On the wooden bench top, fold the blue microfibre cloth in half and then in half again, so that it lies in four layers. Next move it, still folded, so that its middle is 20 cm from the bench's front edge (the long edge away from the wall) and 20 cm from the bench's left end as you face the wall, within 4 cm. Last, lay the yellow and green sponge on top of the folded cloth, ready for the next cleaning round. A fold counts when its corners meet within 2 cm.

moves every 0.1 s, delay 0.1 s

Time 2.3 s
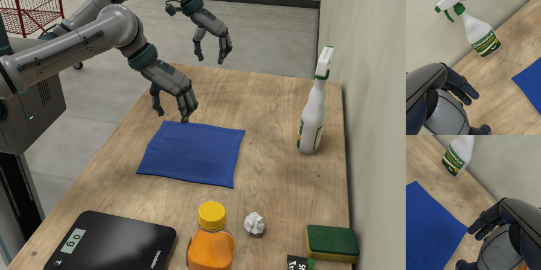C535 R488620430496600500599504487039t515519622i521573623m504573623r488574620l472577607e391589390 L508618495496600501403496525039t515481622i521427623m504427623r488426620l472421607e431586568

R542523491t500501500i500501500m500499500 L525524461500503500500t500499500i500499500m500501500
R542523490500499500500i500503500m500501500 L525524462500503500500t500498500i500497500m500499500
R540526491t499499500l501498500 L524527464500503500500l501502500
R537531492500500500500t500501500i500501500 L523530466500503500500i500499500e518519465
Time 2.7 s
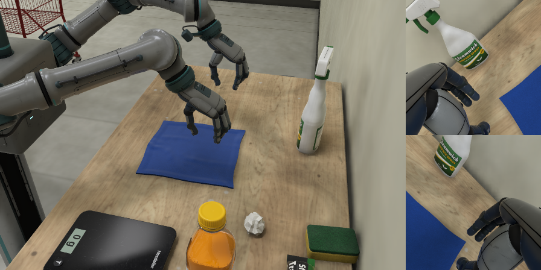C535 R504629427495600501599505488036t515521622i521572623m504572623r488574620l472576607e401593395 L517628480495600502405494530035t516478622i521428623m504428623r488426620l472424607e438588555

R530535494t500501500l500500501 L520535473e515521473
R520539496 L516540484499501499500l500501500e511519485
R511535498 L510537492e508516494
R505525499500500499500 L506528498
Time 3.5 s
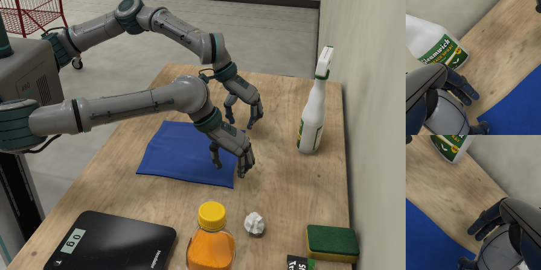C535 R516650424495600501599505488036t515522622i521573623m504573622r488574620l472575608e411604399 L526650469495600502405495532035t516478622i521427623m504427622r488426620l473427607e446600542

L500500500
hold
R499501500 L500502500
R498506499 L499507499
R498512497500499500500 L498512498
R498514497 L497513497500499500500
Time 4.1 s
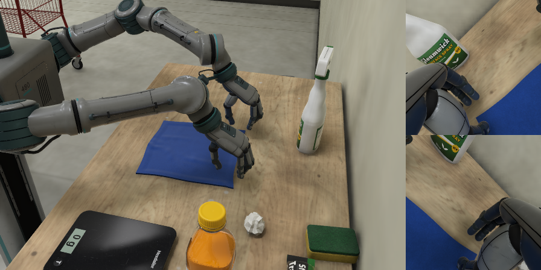C535 R516651424495600501599505488036t515522622i521573623m504573622r488574620l472575608e411605398 L525651469495600502405495532035t516478622i521427623m504427622r488426620l473427607e446600542

R498512497 L498512498
R498508498 L498507499
R499505500 L499504499
R500503500 L500503500
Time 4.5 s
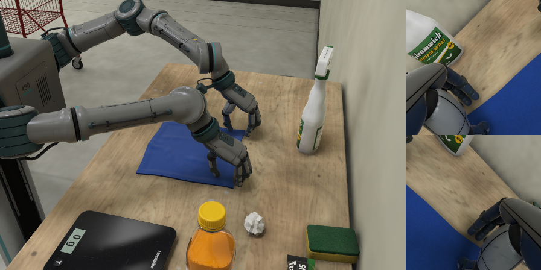C535 R515656423495600501599505489036t515522622i521573623m504573622r488574620l472575608e410606396 L524656468495600502405495531035t516478622i521427623m504427622r488426620l473427607e446600542

R500503500 L500504500
R500503500 L500503500
R500503500 L500502500
hold
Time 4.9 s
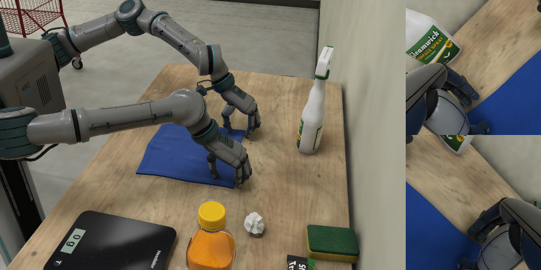C535 R515657423495600501599505489036t515522622i521573623m504572622r488574620l472575608e410607396 L524658468495600502405495531035t516478622i521427623m504427622r488426620l473427607e446601542

Rm500501501
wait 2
L500501500
L500502500
R500503500 L501503500
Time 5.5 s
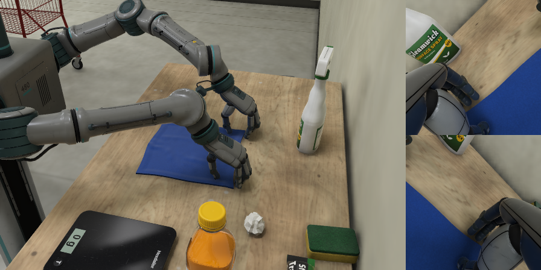C535 R515657423495600500599505489036t515522622i521573623m504572623r488574620l472575608e410607396 L524658469495600502405495531035t516478622i521427623m504427622r488426620l473427607e446601542

L501503500
Rm500502500 L500503500
R500504500 L500504500
hold
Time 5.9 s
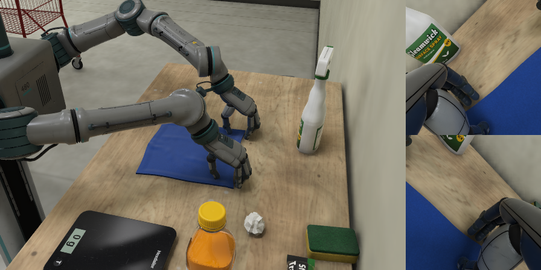C535 R515657423495600500599505489036t515522622i521573623m504573623r488574620l472575608e410607396 L524659469495600501405495531035t516478621i521427623m504427622r488426620l473427607e446601542

Rm500502501 Lt499501501m500500501
hold
Lm500499501
L500504500501500500500
Rm500502501
hold
Rt500504500i500497500m500496501r500494500l500495500 Lt499495500i500503500m500505500r500505500l500509501
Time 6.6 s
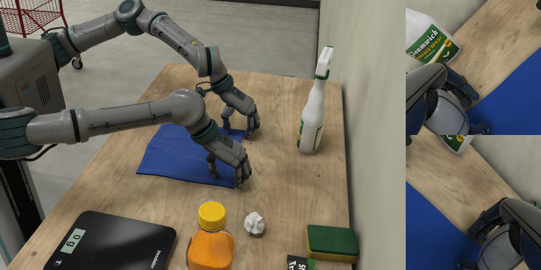C535 R515657423496600500599504489036t515522622i521573623m504573623r488574620l472575608e410607396 L524659469496600502405496531035t515477622i521427623m504427623r488426620l473427607e446601542

Rm500496500
R500504500t500504500i500497500m500495500r500494500l500495500 Lt500495500i500503500m500506500r500505500l500505500
Rt500504500i500497500m500494499r500494500l500494500 Lt500495500i500503500m500505500r500505500l500498500
Rt500504500i500497500m500495500r500494500l500494500 Lt500494500i500503500m500505500r500505500l500508499
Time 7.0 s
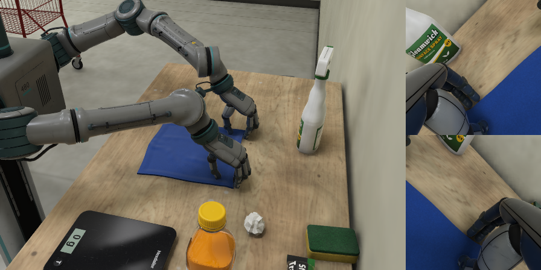C535 R515657423496600500599504489030t515525622i521570623m504570623r488568620l472570608e410607396 L524659469496600502405495531029t515474622i521430623m504431623r488431620l473434608e446601542

Rt500504500i500497500m500495500r500494500l500494500 Li500503500m500505500r500505500l499512499
Rt500505500i500496500m500496500r500494500l500495500 Lt500494499i500504500m500505500r500505500l500501500
Rt500505500m500495500r500494500l500496500 Lt500493499m500505500r500505500l500504500
Rt500505500i500496500m500495500r500494500l501496500 Li500504500m500506500r500505500l500504499
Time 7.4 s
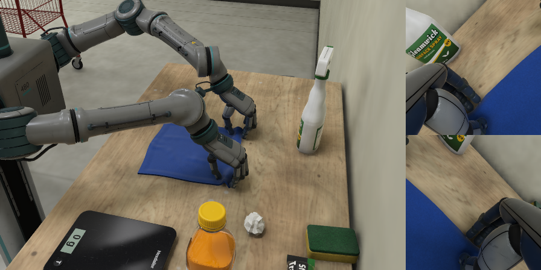C535 R514657423495600500599505489022t515528622i521566623m504564623r488560620l472563608e410607396 L524659469495600502405495531020t514470622i521434623m504438623r488437620l472442608e446601542

Rt500506500i500496500m500495500r500494500l501496500 Lt501495500i500504500m500505500r500506500l500506499
Rt500506500i500496499m500495500r500494500l500495499 Lt501495500i500504499m500506500r500506500
Rt500506499i500496499m500495500r500494500l500495499 Lt501495500i500504499m500506500r500506500
Rt500507499m500495500r500495500 Lt501494500m500506500r500506500
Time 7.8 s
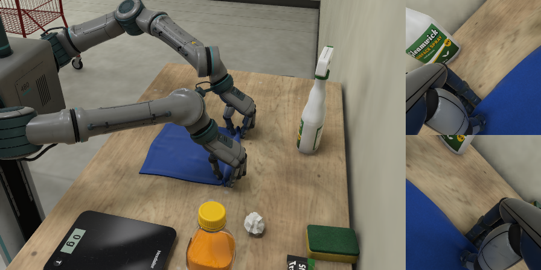C535 R514657423495600501599505489012t515533623i521561622m504558623r487552620l473557607e410607396 L524659469496600502405495531009t514466622i521439622m504444623r488445620l472446607e446601542

Rt500502499i500500501m500495500l500500501 Lt500499499i500500501m500507499r500506500
Rm500494499 L502505500
Rm500494499l500499500 Ll500497501
Ri500496499m500494499l500495499 Li500503499l500495501
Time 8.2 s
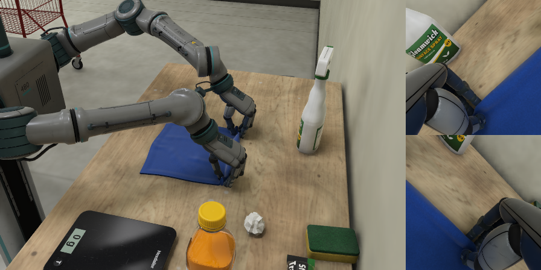C535 R514657423495600501599505489008t515534622i521560622m504553623r487548620l472555607e410607396 L524658469496600502405495531006t515465622i521440622m504449624r487452620l472446607e446601542

Lt500498500i500505499
Ri500496499 Li500502500
Li500498501
Li500504499
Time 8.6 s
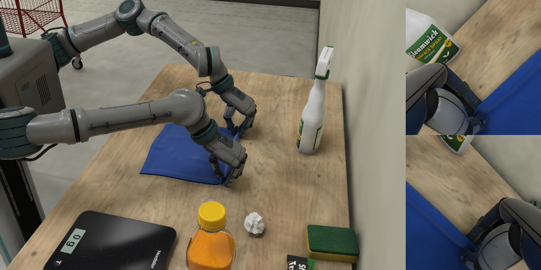C535 R515657423495600501599505489005t515533622i521556621m504550624r487548620l472551606e410607396 L524658469496600502405495531005t515466622i521443622m504450624r488452620l472441608e446601542

Ri500498499
hold
Ri500502501 Li500505499
Ri500506502
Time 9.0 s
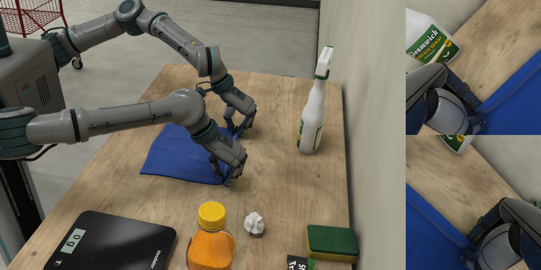C535 R515657423495600501599505489004t515533622i521554621m504550624r487548620l472550606e410607396 L524658469496600502405495531003t515466622i521446621m504450624r488452620l472441608e446601542

Ri500504501 Li500505499
Ri500497499 Lt501493498i499503499m501504498l500501500
Ri500497499 Lt501487496i499505498m501506497l500502500
Ri500501500 Lt502482493i499508497m501507497
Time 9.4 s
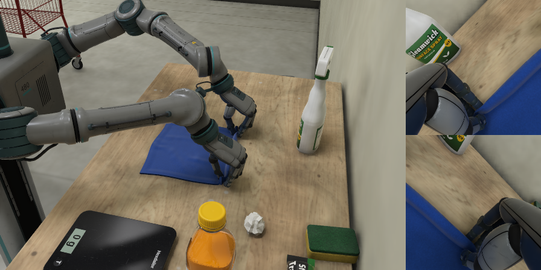C535 R515657423495600501599505489005t515533622i521557621m504550624r487548620l472550606e410607396 L524658469496600502405495531002t515466622i521447620m504450624r488452620l472442608e446601542

Ri500503501
Ri500503501 Ll500501500
Lt502482494
Ri500497499 Ll500501500
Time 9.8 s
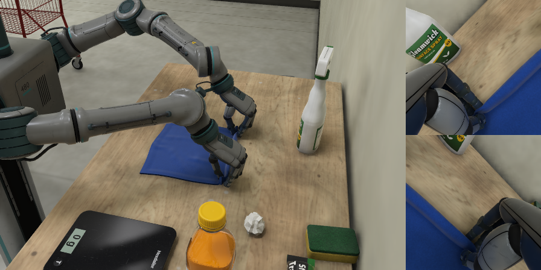C535 R515657423495600500599505489007t515533622i521560622m504550624r487548620l472550606e410607396 L524658469496600502405495531001t515465622i522448620m504449624r488452620l472444607e446601542

Ri500495499
Ri500497499 Lt502482493m500508496l500501500
Ri500502501
Ri500496499
L501505500l500501500
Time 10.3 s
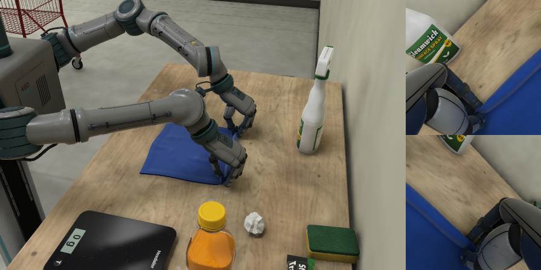C535 R515657423495600501599505489005t515533622i521557622m504550624r487548620l472550606e410607396 L524658468496600502405495531001t515464622i522447621m503450624r488452620l472445607e446601542

hold
Ri500495498
Rt500505499i500498499 Ll500501500
Rt501511497i499496499m501496498
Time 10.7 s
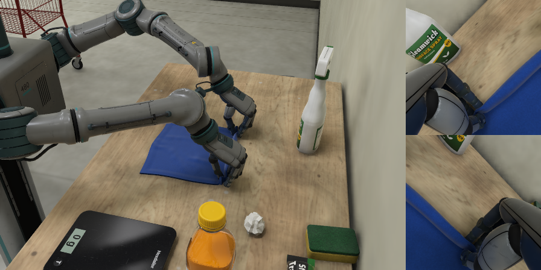C535 R515657423495600500599505489003t515533622i522552620m504550624r487548620l472550606e410607396 L524658468496600502405495531001t515464622i522447621m503450624r488452620l472445607e446601542

Rt502516495i499493498m501494498
Rt502518494i499492497m501494497 Ll500501500
R501501500m500493497 L500502500
R498492500500500501500t502518494i499492497 L498493501500500501500
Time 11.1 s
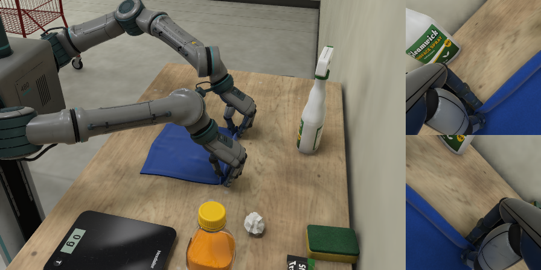C535 R514657423495600500599505489001t515534622i521552620m504550624r487548620l472550606e410607396 L524658468496600502405495531001t515464622i522447621m503450624r488452620l472447607e446601542

R494481501 L494482502
R488474502 L488474503l500501500
R485476503 L484476503
R490487501 L490487502
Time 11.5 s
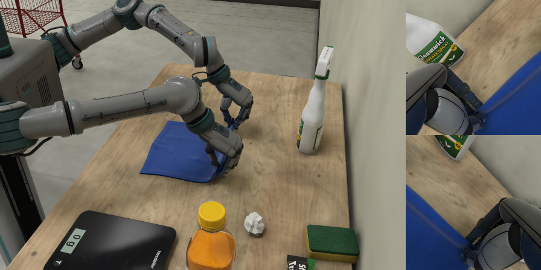C535 R511649424495600500599505489000t515536622i521552620m503550624r487548620l472550606e408603395 L520651469495600502405495531001t515464622i522447621m503450624r488452620l472447607e444597544

R498497500 L498497501500500501500
hold
hold
hold
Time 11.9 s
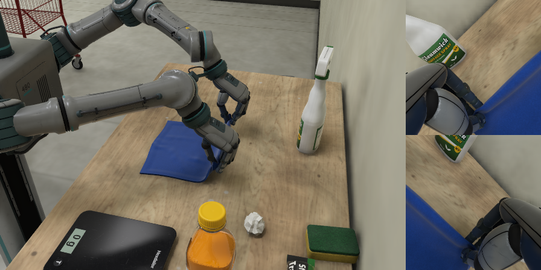C535 R510647424494600501599506489000t515536622i521552620m503550624r487547620l472550606e406601394 L519649470494600502405494531001t515464622i522447621m503450624r488452620l472448607e443594545

R490493502 L491493503500500499500e497497509
R481488505500499498500 L483487505499501498500
R472485507500499497500 L475485508499501497500
R466487509500500497500 L469487510499501496500
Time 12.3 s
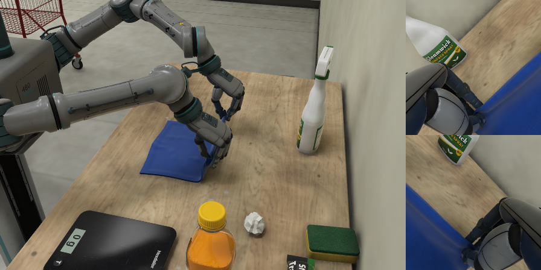C535 R504644425496600500599504490000t515536622i521552620m503550624r487547620l472550606e403600392 L514645471497600501405497532001t515464622i522447621m503449624r488452620l472448607e442593549

R463493509500500497500 L465493510499501497500e485488528
R463500509500499497500 L465500510499501497500e486492527
R464507509500499497500 L467508509499501497500e486494525
R466513508500500497500 L469514509499502497500e488498522
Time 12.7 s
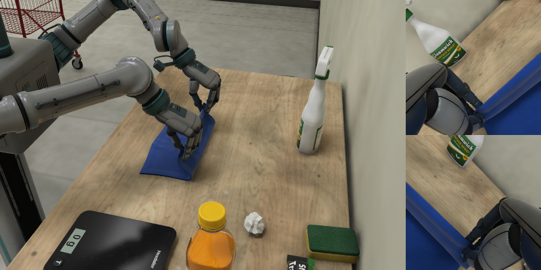C535 R489642430502600500600498491000t515536622i521552620m503550624r487547620l472550606e391597384 L499643476503600499406503533001t515464622i522447621m503449624r488452620l473448607e435587561

R470520507500500496500 L473521508499502496500e492501519
R477525506500499496500 L479525506499501496500e496504514
R487524503500499497500 L488523503499501498500e500505508
R494520501 L495518502499501499500
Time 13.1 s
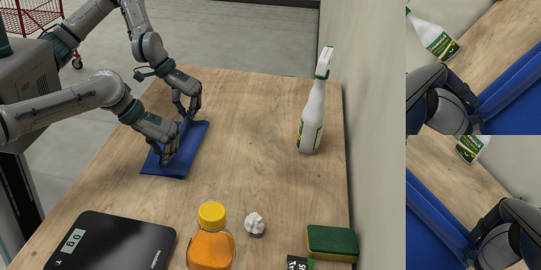C535 R477650433509600500599491492000t515536622i521552620m502550624r487547620l472550606e383601377 L488652479509600497407509535001t515464622i522447621m503449624r488452620l473448607e431587569

R498511500 L499510501
R499503500500500500500
hold
hold
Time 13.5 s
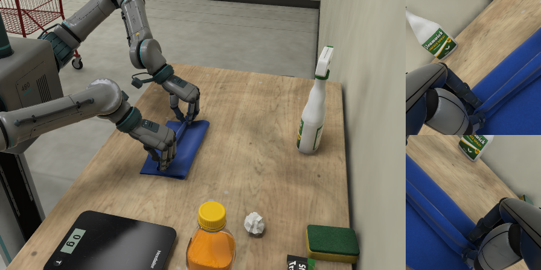C535 R476654433510600500599490492000t515536622i521552620m502550624r487547620l472550606e382603376 L488655479509599496407510536001t515464622i522447621m503449624r488452620l473448607e432588570

R500501499 L498500500
R500501498 L496500500
L496500500
R500500499
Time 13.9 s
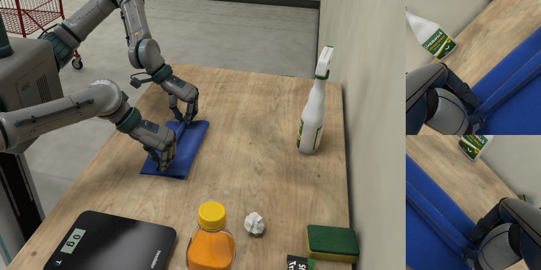C535 R476654433510600500599490492000t515536622i521552620m502550624r487547620l472550606e382603376 L487655479509599496407510536001t515464622i522447621m503449624r488452620l473448607e431588570

L500501500
hold
hold
L496500501
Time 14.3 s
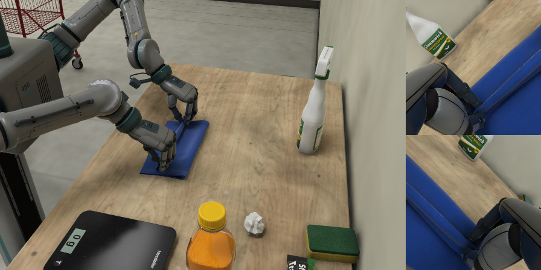C535 R476654433510600500599490492000t515536622i521552620m502550624r487547620l472550606e382603376 L486656479509599496407510536001t515464622i522447621m503449624r488452620l473448607e431588570

L492500502
L494500502
hold
hold
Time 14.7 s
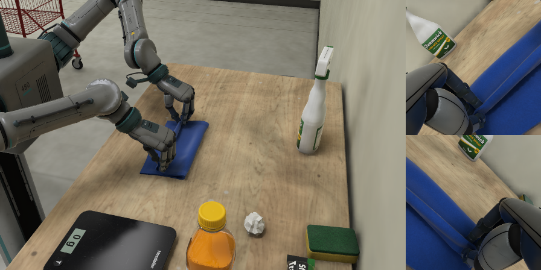C535 R476654433510600500599490492000t515536622i521552620m502550624r487547620l472550606e382603376 L484655479509599496407510536001t515464622i522447621m503449624r488452620l473448607e430587571

hold
Rt501514495i499494498m502496498r500503500l500502500 Lt501486494i499507497m501505497r500497500l499498500
R499499500t500502498i500505501m500510501r499512501l498509502 L499499500t500498498i499495501m501493500r499487501l497490502
Rt500489500i500519503m500517500r499523501l499520502 Lt500511500i499487502m501484500r499477501l499480501
R499499500t500484500i500521502m501519499r500522499l500521501 L499499501t500516500i499484502m501481499r500479500
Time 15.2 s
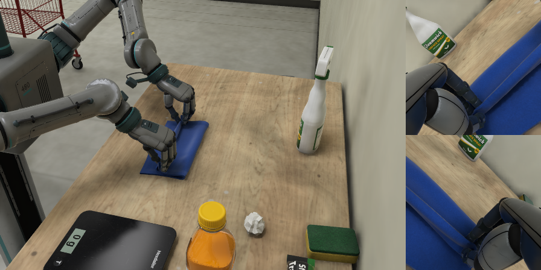C535 R476654433510600500599490492005t515536622i521556621m503556625r487555621l471556607e381603376 L484655479509599496407510536004t515464621i521443621m503445624r487444620l471441608e430587571

R499499500t500485500i500518501m501513499 L499499501t500516501i500483501r501489499l501489500
R498498500i500507500m501510499r501507499l501508499 L498498500t500508500i500490500m500490499r501493499l502492499
R496491500t500498500m500505499l501505499 L497491500l501495499
R495482499i500499500 L495483501500501500500i500499500
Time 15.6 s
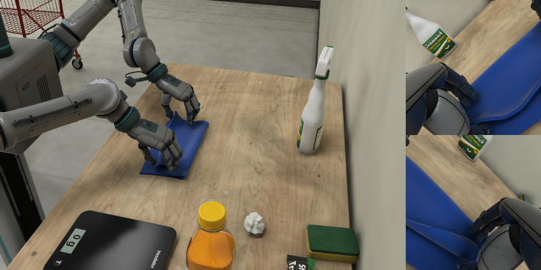C535 R475653432510600500599491491040t515520622i521576623m504574624r487574620l472575608e381603376 L483654479509600496407510536039t515480622i521425623m504427623r488426620l472424608e430587572

R495470494 L495478500501504501500
R494462487 L497476497502507504500
R494463477500503500500 L499478494504511506500l500501500e502502500
R492468469500506501500 L500482491505514507500
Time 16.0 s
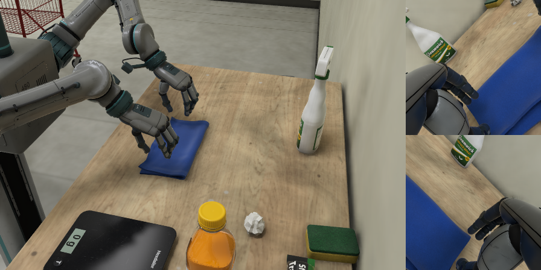C535 R473639428510599500599490491040t515520622i521575623m504575623r488575620l472578607e376600375 L482645479506600498410506543040t515480622i521425623m504425623r488425620l472423607e427585573

R489475464500510503500 L501486486504516507500l501501500
R487480460500514503500e484504495 L500489481503516506500
R486482458500516503500 L499493481502516504500
R485481455501517504500 L498497482502517501500
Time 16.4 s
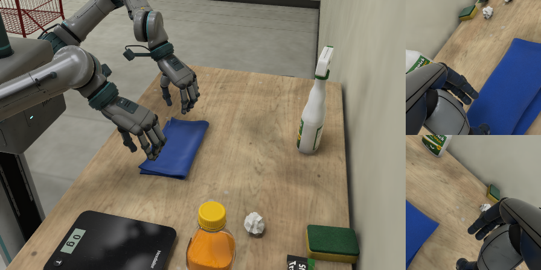C535 R467629412507600499596493474040t515520622i521575623m504575623r488575620l472578607e368601373 L481639472496600503423495563040t515480622i521425623m504425623r488425620l473424607e431587569

R485482457500516504500 L498499481501517500500
R486483460500515503500 L498500478501517501500
R489487468500512503500 L498501476501518501500e515512483
R492492477500509502500 L498502475501518500500
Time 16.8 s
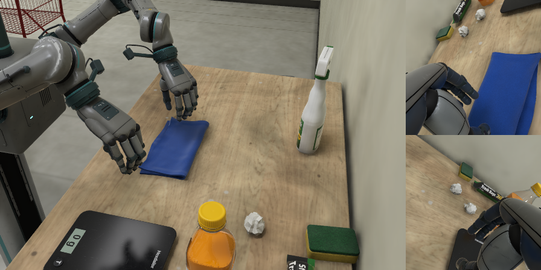C535 R460621394502600500588498452040t515520622i521575623m504575623r488575620l472578607e362601372 L480638463497600507442493581040t515480622i521425623m504425623r488425620l473424607e436589563

R497496488499505501500 L498502476500517500500
L497501475500517501500
R500500500 L497501476501517501500
R500500500 L498501476501517500500
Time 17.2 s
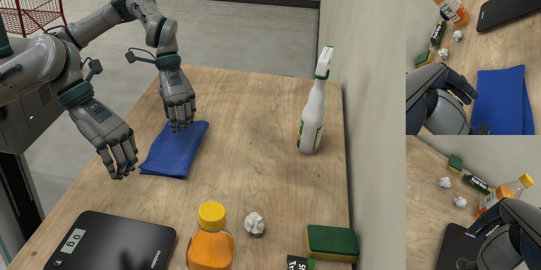C535 R459619390501600500585499447040t515520622i521575623m504575623r488575620l472578607e360601372 L479639453498600508466491594040t515480622i521425623m504425623r488425620l473424607e442594554

L498502477501517500500
L498504479501517501500
L497506478501517501500e508516473
L497510475501517500500
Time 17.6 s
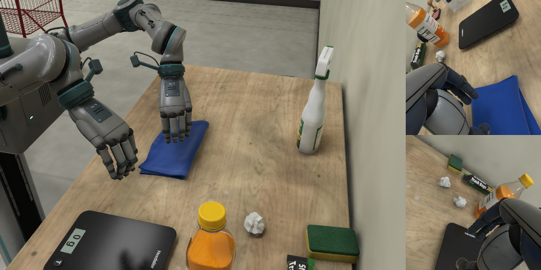C535 R459619390501600499585499447040t515520622i521575623m504575623r488575620l472578607e360601372 L478640443500599510492490599040t515480622i521425623m504425623r488425620l473424607e445598543

L496519471502516500500
L494525469503515500500
L495522475502511499500
L497515484501507499500
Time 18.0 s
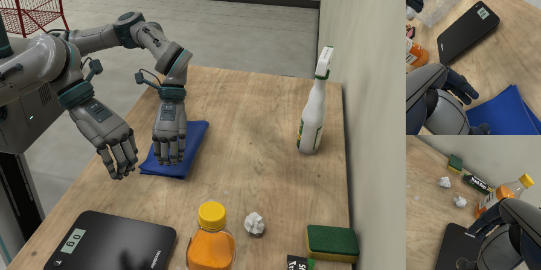C535 R459619389500600500585499447040t515520622i521575623m504575623r488575620l472578607e360601372 L475649429503599514517486598040t515480622i521425623m504425623r488425620l473424607e446607524

L499507494500504500500
L500502499
hold
hold
L499506500
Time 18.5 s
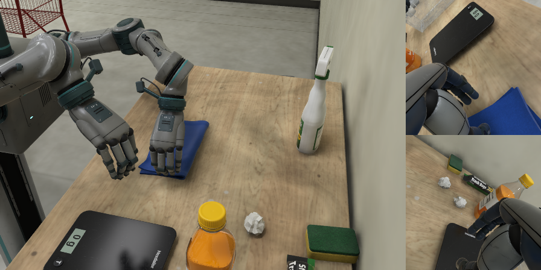C535 R459619390501600499585499447040t515520622i521575623m504575623r488575620l472578607e360601372 L475651428503599514521486597040t515480622i521425623m504425623r488425620l473424607e446608522

L498512501
L498514502
L499513502e503507505
L499510501e503507502
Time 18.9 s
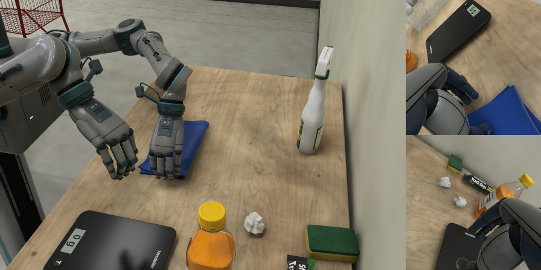C535 R459619390501600500585499447040t515520622i521575623m504575623r488575620l472578607e360601372 L475655428503599514521486597040t515480622i521425623m504425623r488425620l473424607e447609523

L499507500
L499505500
hold
L500504501501500500500
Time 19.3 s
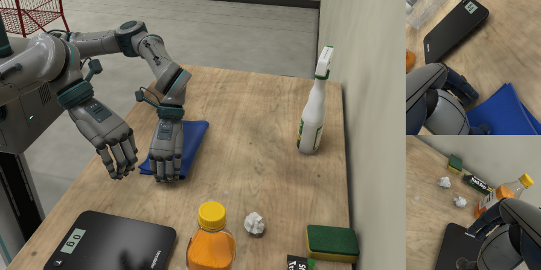C535 R458619390501600500585499447040t515520622i521575623m504575623r488575620l472578607e360601372 L474658428503599513520487597040t515480622i521425623m504426622r488425620l473424607e448611524

hold
Lt500495500i500504500m500504500r500506500l499510501
hold
Li500504500m500504500r500506500
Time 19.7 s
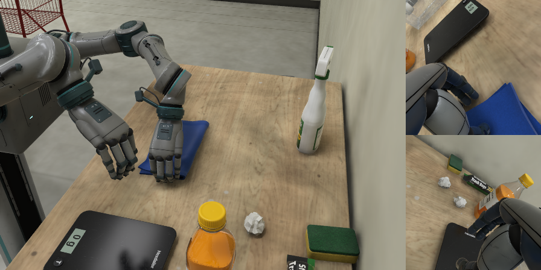C535 R458619390501600500585499447040t515520622i521575623m504575623r488575620l472578607e360601372 L474658428503599513520487597037t515478622i521426623m504427623r488428620l473430608e448611524

L500504501t500496500i500505500m500504500r500506500
Lt500496500m500504500r500506500l500508500
Lt500496500i501506500m500504500r500506500l500508500
Lt500495500i501507500m500504500r500506500l500508499
